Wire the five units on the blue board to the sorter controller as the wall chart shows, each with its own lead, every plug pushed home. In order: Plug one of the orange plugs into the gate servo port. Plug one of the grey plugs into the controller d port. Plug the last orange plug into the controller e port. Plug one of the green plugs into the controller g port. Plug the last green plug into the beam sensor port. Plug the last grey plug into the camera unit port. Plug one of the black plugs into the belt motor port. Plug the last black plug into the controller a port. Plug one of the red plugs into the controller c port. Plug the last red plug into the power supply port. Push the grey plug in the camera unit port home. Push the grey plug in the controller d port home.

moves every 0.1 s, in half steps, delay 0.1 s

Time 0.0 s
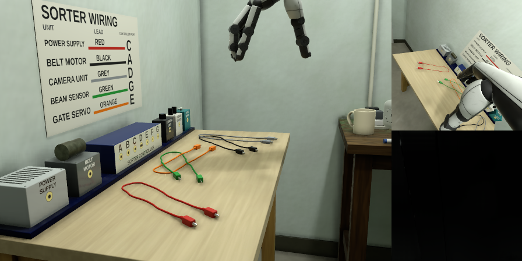C512 R541501479500600501400500490136t521485675i530648677m506649678r482650673l460647646e671403488

hold
R501500502i499500500m500498500
Ri497500500m500473498r500485502l500497502
Ri494500500m501437479r501441491l502469509
Ri493500499m502424446r502417458l509424494
Rm503448440r503433425l510416454
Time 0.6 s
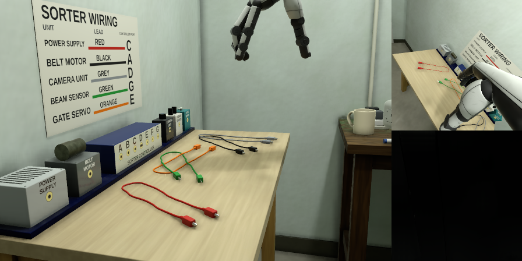C512 R541501479500600501400500490125t521485675i526648677m506614673r482623674l461636651e671403488

Rm502480459r502471437l506449436
Rm501496485l501487453
Rm500499491r501500493l500501482
Ri500501500r500500497l501501493
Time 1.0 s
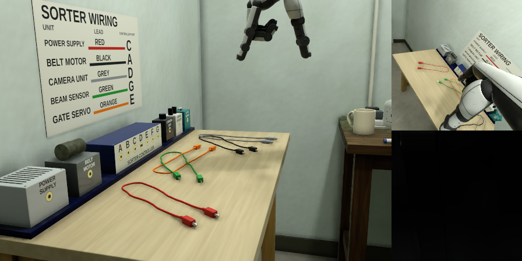C512 R541501479500600501400500491097t521484675i522643678m509562612r485557597l469554593e671403488

R503498512501500498500t500506501i500496500l501501495
R504498530502498491500t500511501i500490500
R506500552504496484500t500514501i500488500
R512504576505494478500t500513500i500489500
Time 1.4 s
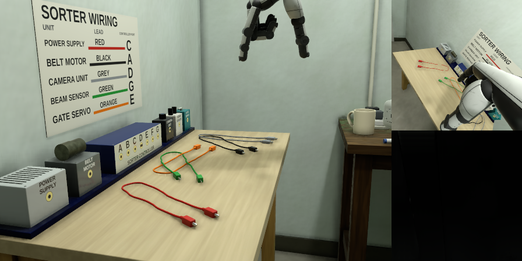C512 R542501482503600502401503490087t522491676i522637678m509562606r486557594l470555585e670403488

R517506587504492474500t500512500i500488500
R519508588499492473500t500512500i500488500
R522510583498490476500t500512500i500489500
R526512582494488477500t500511500i500488493
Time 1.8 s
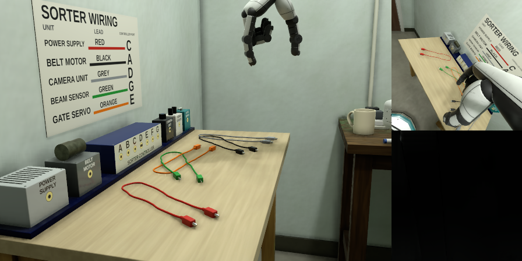C512 R546502499520598503403521485062t522508677i522621678m509562606r486557594l470555585e661403488

R529516579491488480500t500509498i500488487
R531518577487488483500t500509493i501489480
R532520574486488485500t500510485i502490486
R532524572482488488500t500507486i502490493
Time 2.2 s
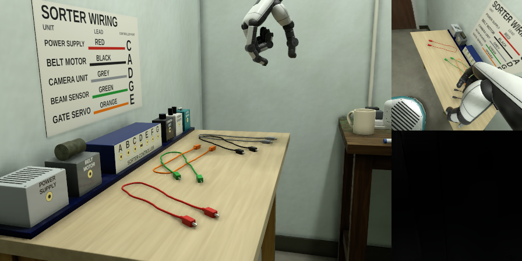C512 R553505516534594498409533474040t522522674i522604664m509562606r486557594l470555585e650403493

R531528570480488493500t500504491i501490499
R531530570479488497500t501507492i500494500
R532532568478488502500t502511494i500495500
R532534566477490506500t502510496
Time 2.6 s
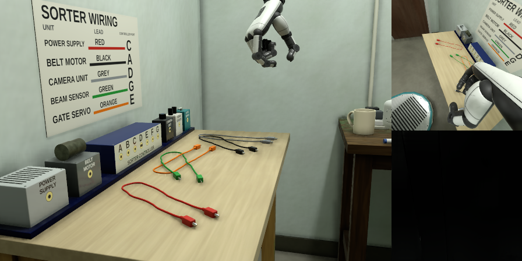C512 R560511532539591487414532460024t522531659i524592657m509561606r486557594l470555585e640406502

R531536564478492510500t501507499
R531536564476492512500
R531540564477494516500
R530542567479496522500t500502500
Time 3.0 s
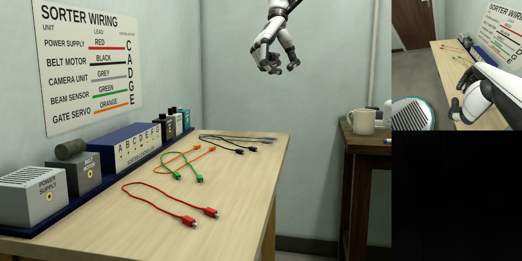C512 R566518545533590473415516449013t524541655i524590657m509561605r486557594l470555585e634411516

R528538559481498522500
R522532546486500518500t500499500
R516524531493500512500t501501499i501496498m500500499r500501499
R511514518496500507500t500501500i500499500m500501500r500501500
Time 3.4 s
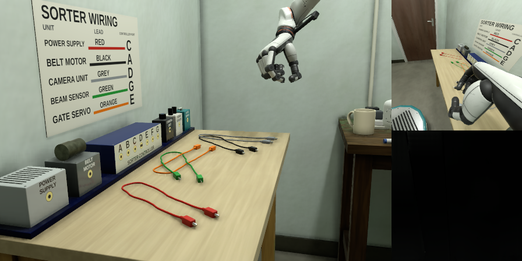C512 R571527557519590460415494447011t524543655i524590657m509561605r486557594l470555585e632419531

R506506507499500504500t501503499i501497499m500501499r500500499
Rt500501500i500501500m500500501r500500501
R501498498m500500501
hold
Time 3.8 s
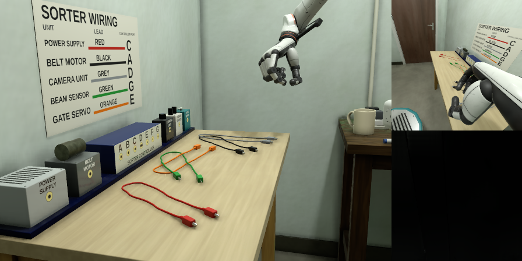C512 R573529560515590458416490447009t525545654i525588656m509562605r486557593l470555584e632421534

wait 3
R501498498
hold
R501498498
hold
R501498498
B501500500
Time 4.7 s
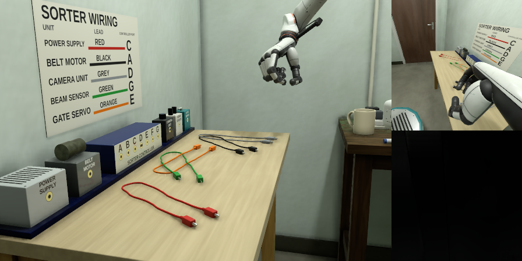C512 R573529560515590458416490447009t524545654i525589656m509562605r486557594l470555584e632420534

B508503500
B521508500
B535513500
B545517500
